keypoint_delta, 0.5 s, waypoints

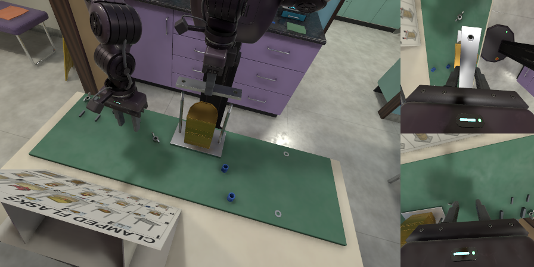R -152 485 407, 0 100 0, -95 0 32, 40. L 71 354 456, 0 100 0, 18 0 98, 36. Base. Camera 1466, 10 77 63, 99 -12 0

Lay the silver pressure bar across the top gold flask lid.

R500500500 L496517498500500488501501517 B500500500
